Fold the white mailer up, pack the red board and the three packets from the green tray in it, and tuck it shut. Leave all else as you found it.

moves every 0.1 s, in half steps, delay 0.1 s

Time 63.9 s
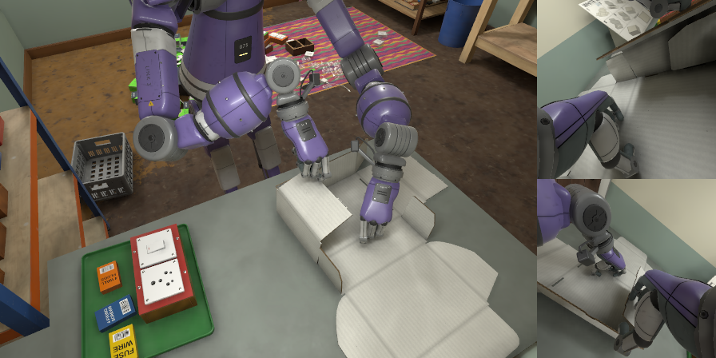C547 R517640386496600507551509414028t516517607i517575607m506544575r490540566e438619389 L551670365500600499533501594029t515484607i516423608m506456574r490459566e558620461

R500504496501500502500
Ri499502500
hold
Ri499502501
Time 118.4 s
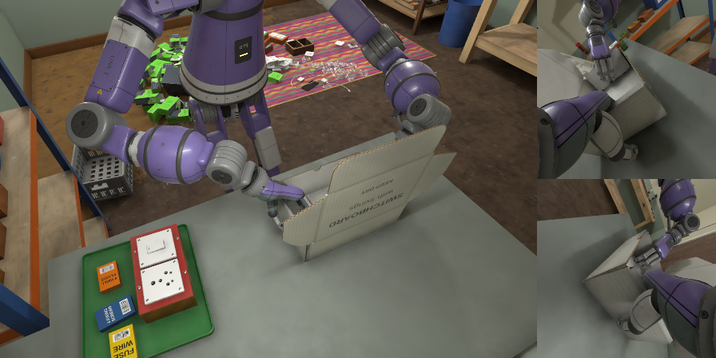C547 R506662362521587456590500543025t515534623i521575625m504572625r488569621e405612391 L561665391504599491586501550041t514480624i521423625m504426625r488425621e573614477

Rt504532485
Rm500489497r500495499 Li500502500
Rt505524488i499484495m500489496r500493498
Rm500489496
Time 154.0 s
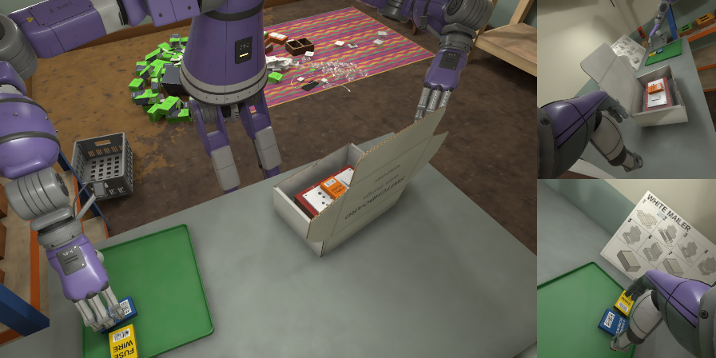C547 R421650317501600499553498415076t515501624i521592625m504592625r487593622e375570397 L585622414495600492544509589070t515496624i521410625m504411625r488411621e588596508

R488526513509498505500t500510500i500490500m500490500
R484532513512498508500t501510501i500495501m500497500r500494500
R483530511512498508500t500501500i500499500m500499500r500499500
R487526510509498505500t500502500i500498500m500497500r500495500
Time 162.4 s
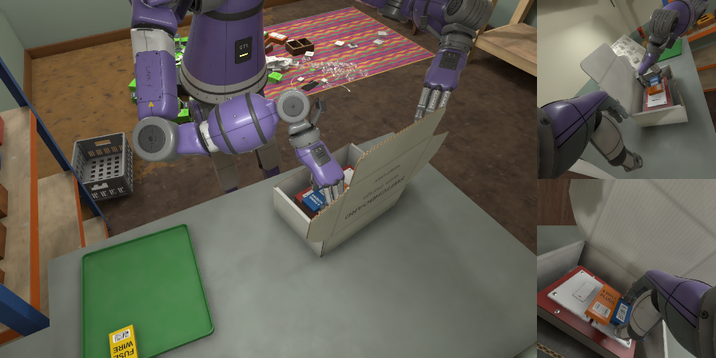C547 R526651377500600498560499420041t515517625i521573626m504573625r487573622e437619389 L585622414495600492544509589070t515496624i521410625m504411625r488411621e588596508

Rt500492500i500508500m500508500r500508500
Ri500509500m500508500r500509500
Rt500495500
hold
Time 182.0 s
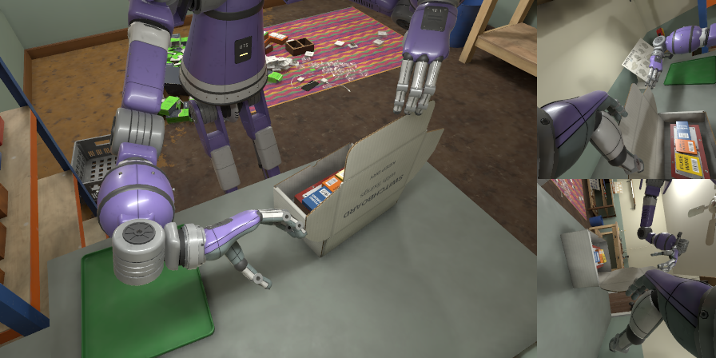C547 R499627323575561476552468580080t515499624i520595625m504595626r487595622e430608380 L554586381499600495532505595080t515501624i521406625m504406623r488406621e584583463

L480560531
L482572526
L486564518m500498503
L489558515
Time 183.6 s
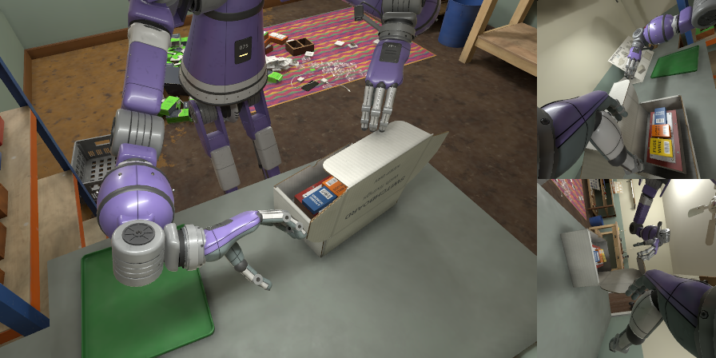C547 R499627322575561476552468580080t515499624i520595625m504595626r487595622e430608380 L549607397503599488536510593081t515501624i521406625m504405625r487404622e587595483

L554508533475520491500r500501500
L564520526475522491500
L572528523475522491500
L573528523477522490500r501502500
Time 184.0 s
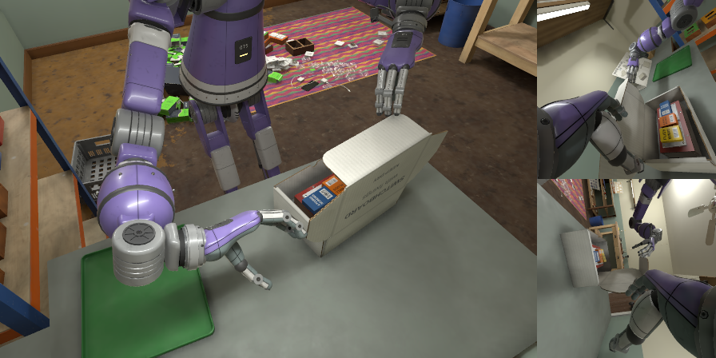C547 R499627322575561476552468580080t515499624i520595625m504595626r487595622e430608380 L562608404507594465552526581081t515501624i521406625m504405625r487404622e589593509

L577530521476522488500
L578530519476522488500r501500500
L577532515476522488500r500499500
L573534512476524488500
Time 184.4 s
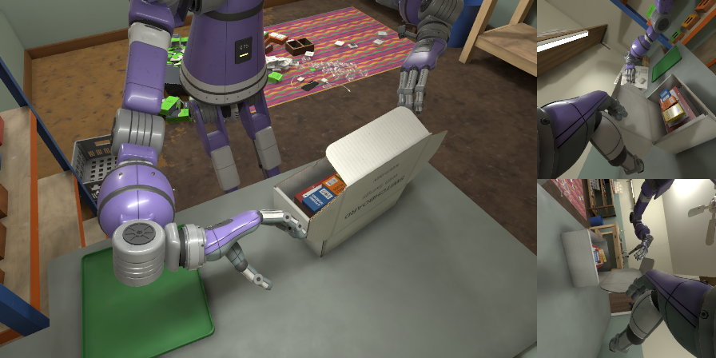C547 R499627322575561476552468580080t515499624i520595625m504595626r487595622e430608380 L576613408507586450565534568081t515501624i521406625m504405625r488406622e587592519

L567534502475524486500
L560532489477524485500
L553532475479524485500
L548532464479524485500
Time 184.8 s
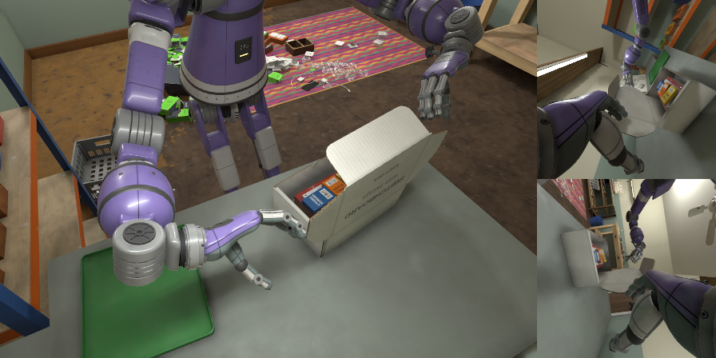C547 R499627322575561476552468580080t515499624i520595625m504595626r487595622e430608380 L592620407504574433580538546081t515501624i521406625m504405625r488405622e583603513

L544534455478522483500
L538532455481520484500
L523520472489514489500
hold
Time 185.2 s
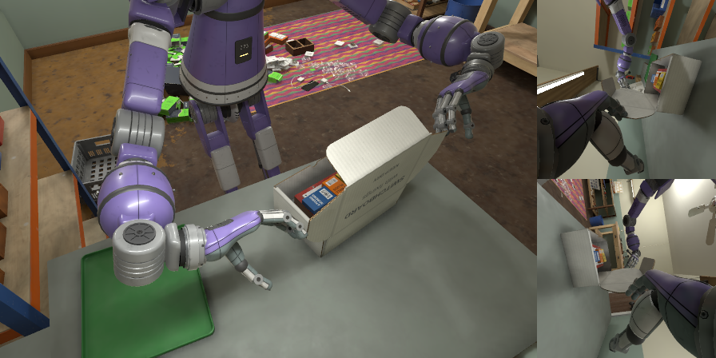C547 R499627322575561476552468579080t515499624i520595625m504595626r487595622e430608380 L601627398499562422590535526081t515501624i521406625m504405625r488405622e582607496

hold
hold
R506502509 L495500498
R510502515 L488498496
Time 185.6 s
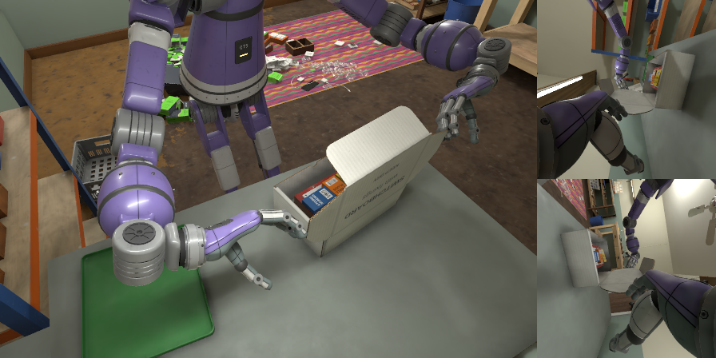C547 R499627323575561476552468580080t515499624i520595625m504595626r487595622e430609381 L601627397499562422591534525081t515501624i521406625m504405625r488405622e582607496

R510502515 L485498495
R507502512 L486500497
R505502513 L485502500
R501500514 L484502504
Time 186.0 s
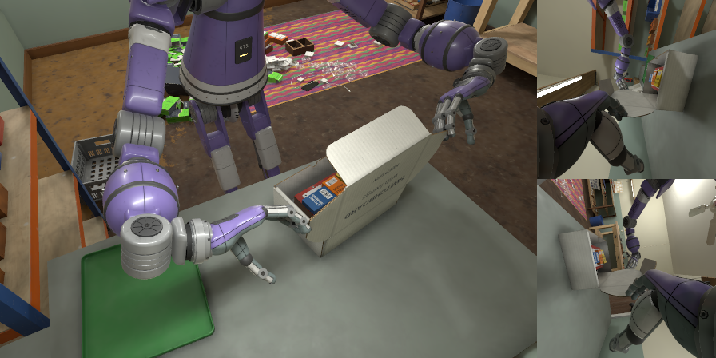C547 R501627326575561476552468579080t515499624i520595625m503594626r487595622e429611383 L598627396499562422591534526080t515501624i521406625m504407625r488405622e582608498

R498502518m501502500 L483502507m500497500
R498504522 L478502509m500495500
R495504530m501505500 L473504513e498500527
R492504535m501506500r501504500 L469504514m500492500e497498531
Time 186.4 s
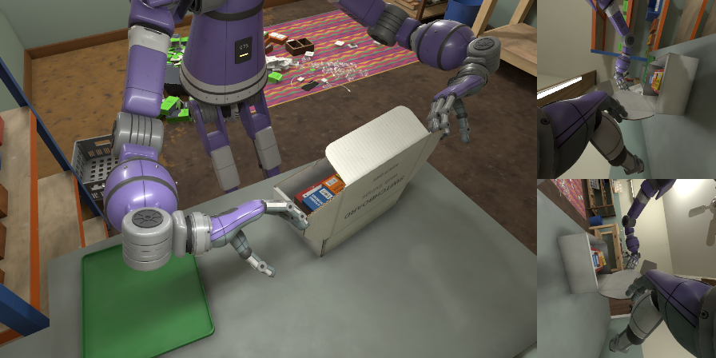C547 R501627329575561475552468579078t515499624i520595625m503590625r487592622e427614385 L596626398499562422590534526078t515501624i521406625m504411625r487408622e581609501

R494504539m501507500 L464506516m500490500r500495499
R498504544m500508500r501508499 L456508515m501489500
R508506546r501509499 L452506508m501488500r500495499
R516504545m500506500r501508499 L451502500
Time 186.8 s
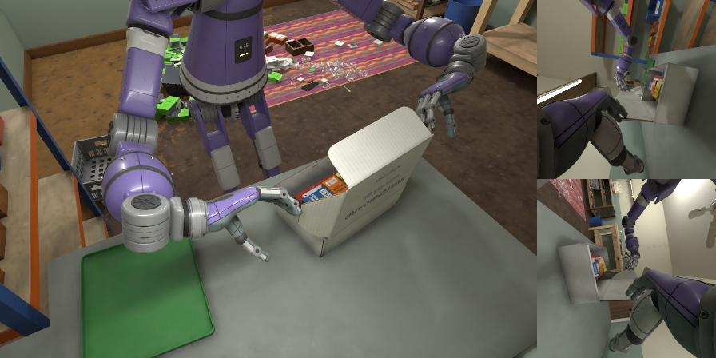C547 R498627338576561476552467579080t515500624i520595625m504594625r487592622e420619392 L588627403499562421590534526080t515501624i521406625m504407625r487404621e580610510

R526502544 L451500491m501493500r500501500
R531502540m500498500 L454498486
R538502537m500496500 L454498477m500498501
R539502528505498502500m499495500 L463500472501502504500
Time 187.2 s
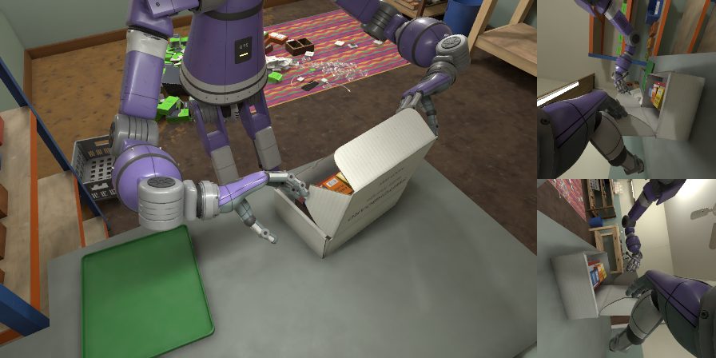C547 R504628347575561476552468579082t515500624i520595625m505599625r488597621e420623396 L578627401499562422590534526083t515501624i521406625m505401625r487405621e578611510

R512506497524494508500m499495500 L499504487512506521500m500500501
R479508468546488512500r499502500 L538508509527512541500m500501500
R463502456556488517500r499500500 L549502520531514550500m500502500
R465494460559490518500m500501500 L546494523531510552500e520476451
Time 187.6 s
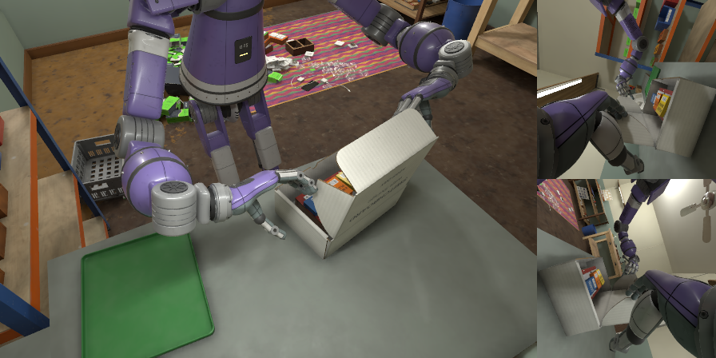C547 R504629345572569495549453573080t515500624i520595625m504593625r488598621e426617388 L579628400481570431584548526082t515501624i521406625m505402626r487405621e580610501

R470488467559492518500m500501500r500499500 L541490523533508551500m500501500
R476486466559496518500r500498500 L543488515535504551500m499502499
R502482471551510521500 L529484491535492544500
R531476475546524523500r500498500 L517478466536478537500m500502500
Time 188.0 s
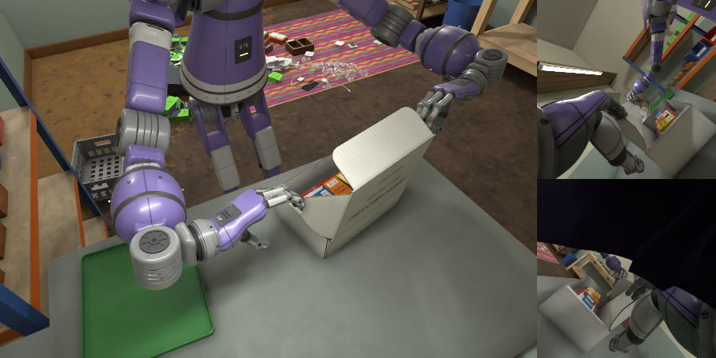C547 R498627339563572529554432550080t515500624i520595625m504594625r487597621e436605378 L586626404452571449562569537081t515501624i521406625m504405625r487405621e583606491

R552472480538534526500 L507472446537466528500
R567466480533542528500 L502466433537458524500
R576466481531546529500 L500462423538454521500
R573466482530544527500 L497466426535456518500e515476494
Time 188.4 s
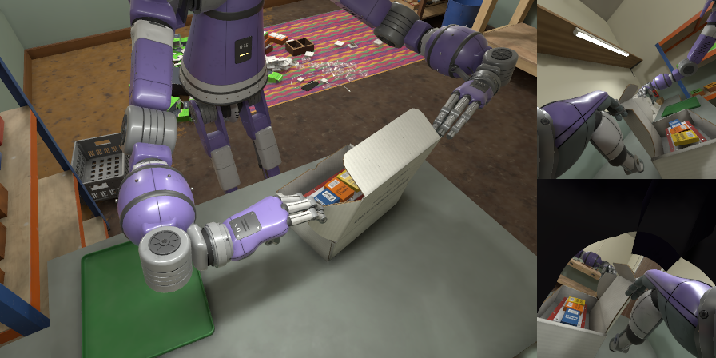C547 R510620335557575534576436514080t515500624i521594625m504594625r487595621e438606379 L587620392448574457534564569080t515501624i521406625m504406626r487405621e584603488

R544480487518528514500 L497478454520472512500e512482497
R515492494506512504500 L500492483
R502500499
hold
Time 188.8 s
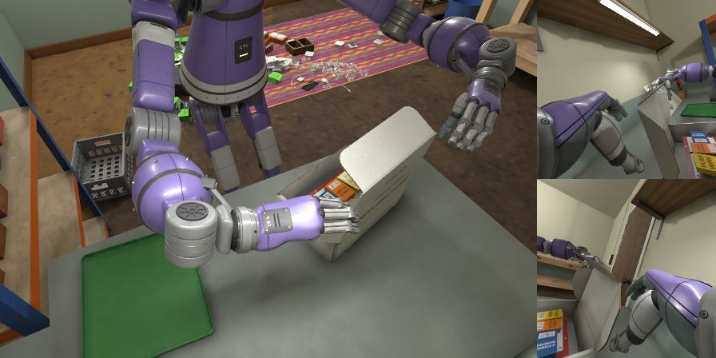C547 R517617333555576534582444494080t515500624i521595625m504594625r487595621e438607379 L587616384449575458517556581080t515501624i521406625m504406626r487405621e585601488

hold
R519500503503498503500t500506500i500495500m500495500r500494500 L489500500504492505500t500493501i500505500m500504500r500506501
R540500508509494507500 L478500498507484508500
R551498510511492506500i500495500m500495500r500494500 L473502498510482509500t500494500m500505500r500506500
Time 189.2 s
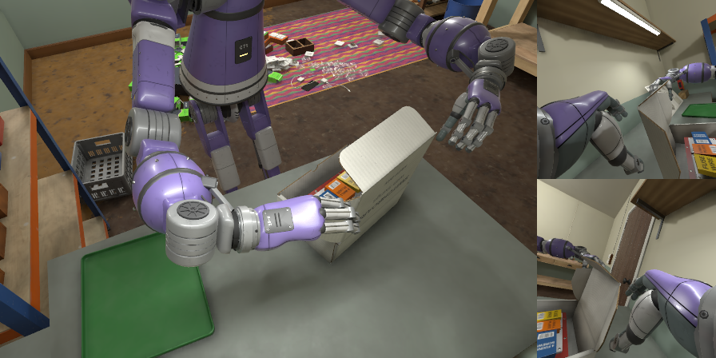C547 R519617333554577534583444494078t515500624i521594625m504593625r488594621e439606379 L586616384450575458515556582079t515500624i521406625m504406626r487406621e585601489

R549500511512494508500t500504500i501495500m500496500r500496500 L471502498511482511500t500497500i500504500m500505500r500504500
R539500528513500510500t500508500i500496500 L458500491511484513500t500502500i501500500m500500499
R530498548513506512500t500502500i500498500 L447498484513488512500t500493500i500506500m500503499
R522498551511506511500t501506500i500497500m500498500 L448496484512494508500t500499500i500502500m500501500
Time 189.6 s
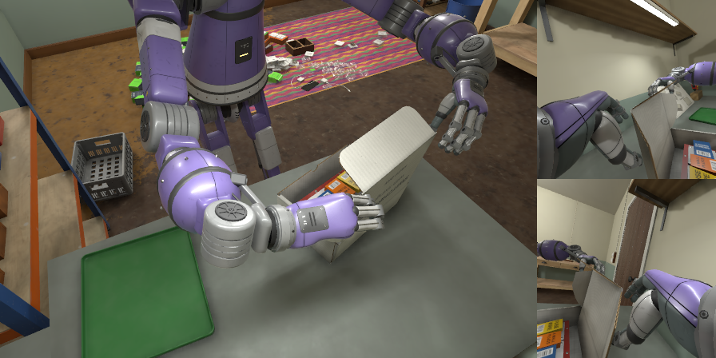C547 R529617339547576544587451491063t514509624i521587625m504587625r488587621e447605379 L578616382449575458498548588069t515495625i521412625m504412625r487413622e587600494

R517498543t501498500i501500500m500499500 L456498487t501493500i500504500m500503500
R501502536496500495500t503499500 L462502502494500496500t502483499i500508500m500506500
R484508536485500484500i500501500 L463508521484500487500t502499500i500499500m499500500
R472512539479500480500e445548535 L465510531478500483500t503502500m500499500e496506549
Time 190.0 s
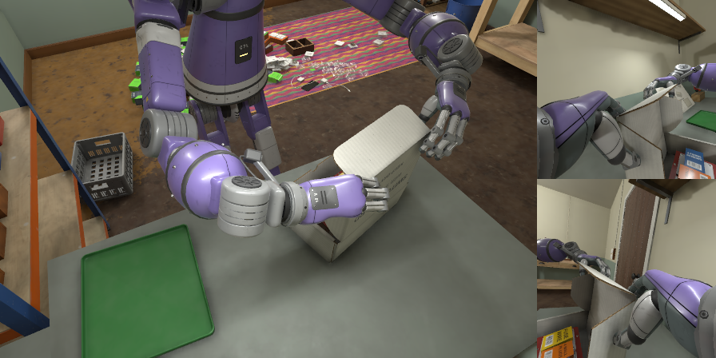C547 R531617347546577545588454488064t512507624i521586625m504586625r488587621e444609381 L570616381449575459496546589061t513491624i521417626m504415625r487413622e587600495

R470516538479500480500t503500501 L467512532477500481500i500495500
R472520533479500480500t504501501 L469516531477500481500t504503500i500498500
R475526529479500480500 L470522529480500482500t504502500
R475526529479500478500 L472524528479500480500t504501500
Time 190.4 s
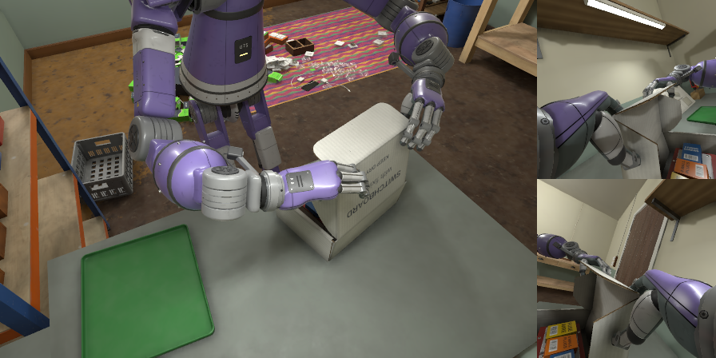C547 R525620354558575531580439498065t515506625i521586625m504586625r488587621e432621391 L563619388460574445504561579065t514493624i521413626m504414625r487413622e585602508

R477528528479500478500t502502500 L472526526477500481500t504500500
R478530526479498480500 L473530525477500481500i500501500
R479532523479498480500 L476534522479500480500t503499500
R480538521479500480500 L478538521479500480500
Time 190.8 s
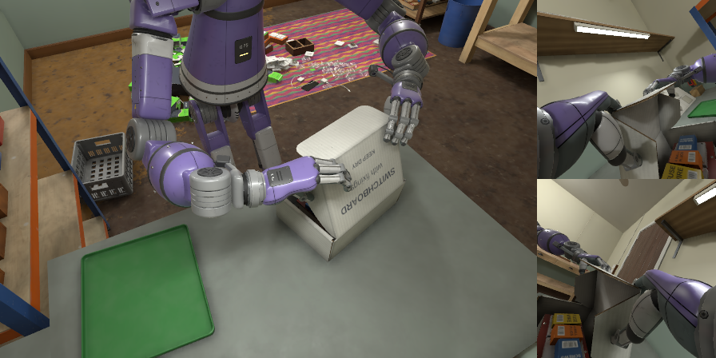C547 R521624359568571521571430507064t516507625i521586625m504586625r488587621e427626398 L558623392470570435512571570066t515494624i521413626m504414625r487413622e580608513

R482538520479500480500t501501500 L481536518479500480500t502499500
R486538518479500480500 L483538517479500480500
R487536516480500482500 L486536514480500482500t501498501
R493526509487500488500 L492526507487500490500
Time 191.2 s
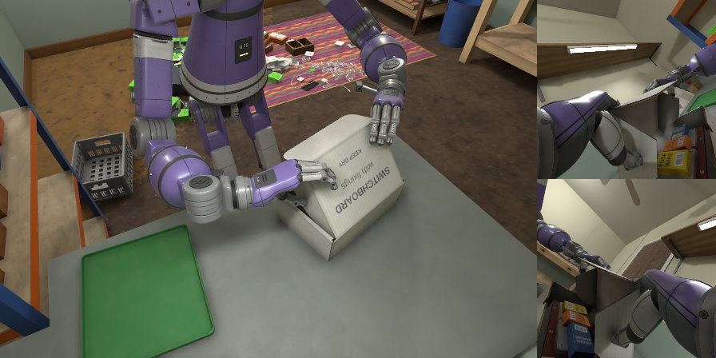C547 R517631363577563510560422519064t516508624i521587625m504586625r488587621e425632408 L554630397480563425524578558065t516494624i521413626m504414625r487413622e566621519

Rt501500500
Rt500499500 Lt500498500
Ri500499500
R497498499t500497500i500501500m500503500r500502500 L500502500502502499500t499503500i500496500m500496500r500496500
